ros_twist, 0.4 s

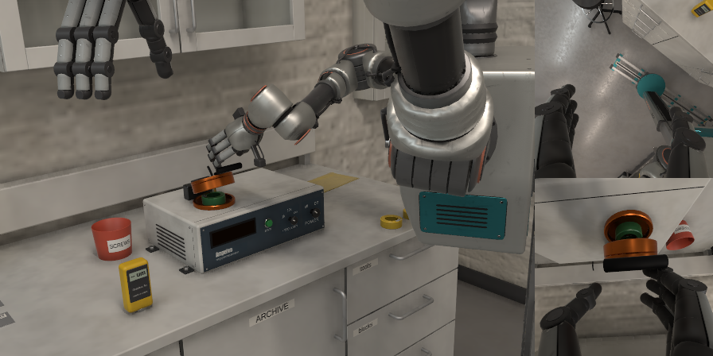R 641 -275 270, 68 -38 -62, 49 87 0, 63, tips 0 -41 145, 23 34 146, 0 39 146, -23 31 147. L 382 453 568, 0 0 -100, 0 -100 0, 126, tips 0 76 145, 23 -74 147, 0 -74 147, -23 -74 147. Base. Camera -13 994 639, 38 -88 -29, -92 -38 -5

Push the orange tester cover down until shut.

right_twist: {linear: {x: -0.023, y: 0.015, z: -0.073}, angular: {x: -0.02, y: -0.05, z: 0.00}}
right_gripper: {position: 0.063}
right_thumb: {thumb_x: 0.000, thumb_y: 0.000, thumb_z: 0.000}
right_index: {index_x: 0.000, index_y: -0.007, index_z: 0.002}
right_middle: {middle_x: 0.000, middle_y: 0.000, middle_z: 0.000}
right_ring: {ring_x: 0.000, ring_y: 0.000, ring_z: 0.000}
left_twist: {linear: {x: 0.000, y: 0.000, z: 0.000}, angular: {x: 0.00, y: 0.00, z: 0.00}}
left_gripper: {position: 0.126}
left_thumb: {thumb_x: 0.000, thumb_y: 0.000, thumb_z: 0.000}
left_index: {index_x: 0.000, index_y: 0.000, index_z: 0.000}
left_middle: {middle_x: 0.000, middle_y: 0.000, middle_z: 0.000}
left_ring: {ring_x: 0.000, ring_y: 0.000, ring_z: 0.000}
cmd_vel: {linear: {x: 0.000, y: 0.000}, angular: {z: 0.000}}
